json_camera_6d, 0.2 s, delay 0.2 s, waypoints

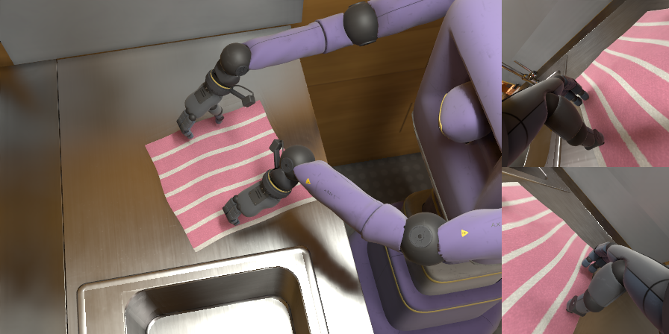R -113 -99 1432, 0 47 88, -91 37 -20, 61, tips 17 2 106, 26 79 106, 7 79 106. L -2 96 1339, 1 46 89, 91 -38 19, 62, tips 17 -1 105, 26 -79 107, 7 -79 107. Camera 1262, -1 -46 -89
{"right": {"position": [-0.113, -0.099, 1.432], "rotation": [0.423, 0.798, -0.428, -0.906, 0.373, -0.200], "gripper": 0.061, "thumb": [0.017, 0.002, 0.106], "index": [0.026, 0.079, 0.106], "middle": [0.007, 0.079, 0.106]}, "left": {"position": [-0.002, 0.096, 1.339], "rotation": [-0.422, -0.803, 0.421, 0.906, -0.379, 0.188], "gripper": 0.062, "thumb": [0.017, -0.001, 0.105], "index": [0.026, -0.079, 0.107], "middle": [0.007, -0.079, 0.107]}}

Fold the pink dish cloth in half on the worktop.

{"right": {"position": [-0.111, -0.097, 1.432], "rotation": [0.410, 0.804, -0.431, -0.912, 0.360, -0.195], "gripper": 0.061, "thumb": [0.017, 0.002, 0.106], "index": [0.026, 0.079, 0.106], "middle": [0.007, 0.079, 0.106]}, "left": {"position": [-0.002, 0.098, 1.338], "rotation": [-0.414, -0.808, 0.421, 0.910, -0.371, 0.183], "gripper": 0.061, "thumb": [0.017, -0.001, 0.105], "index": [0.026, -0.078, 0.107], "middle": [0.007, -0.079, 0.107]}}
